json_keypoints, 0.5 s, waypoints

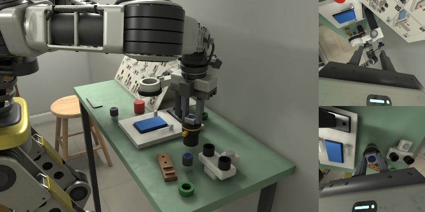R 435 -245 106, 0 0 -100, 51 -86 0, 30. L 394 47 231, 35 -84 -41, 82 7 57, 50. Base. Camera 78 -847 484, 36 82 -44, 92 -40 -1
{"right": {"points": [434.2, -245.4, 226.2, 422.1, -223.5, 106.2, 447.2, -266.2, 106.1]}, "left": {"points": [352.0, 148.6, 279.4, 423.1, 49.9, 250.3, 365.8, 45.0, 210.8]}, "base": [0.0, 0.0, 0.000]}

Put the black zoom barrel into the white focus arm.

{"right": {"points": [424.3, -230.3, 313.7, 406.4, -221.2, 193.7, 442.0, -238.4, 193.6]}, "left": {"points": [351.8, 148.7, 279.9, 422.8, 50.0, 250.9, 365.6, 45.1, 211.4]}, "base": [-0.2, 0.0, 0.000]}
